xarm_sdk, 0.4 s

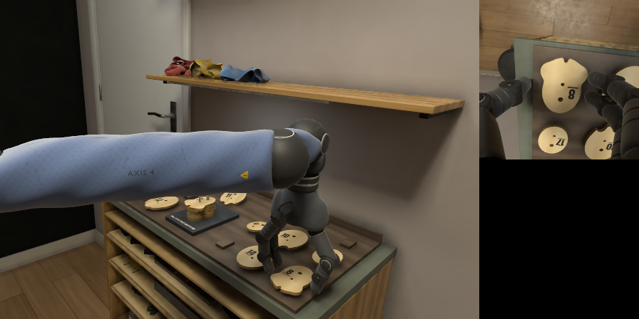R 756 -767 48, 2 0 -100, 21 98 0, 78, tips 0 -51 177, 15 49 178, -15 49 178. Base. Camera 193 -953 441, 83 47 -28, 50 -86 4
arm.set_servo_cartesian([756.2, -766.7, 48.3, 180.0, 1.1, 167.9])
arm.set_gripper_position(435)
arm.move_thumb(0.0, -51.3, 176.7)
arm.move_index(15.2, 49.1, 178.4)
arm.move_middle(-15.2, 49.1, 178.0)
base.move(0.0, 0.0, 0.0)

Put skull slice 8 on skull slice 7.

arm.set_servo_cartesian([751.5, -760.8, 45.1, 179.9, 1.0, 167.4])
arm.set_gripper_position(437)
arm.move_thumb(0.0, -51.5, 176.8)
arm.move_index(15.2, 50.0, 178.4)
arm.move_middle(-15.2, 50.0, 178.1)
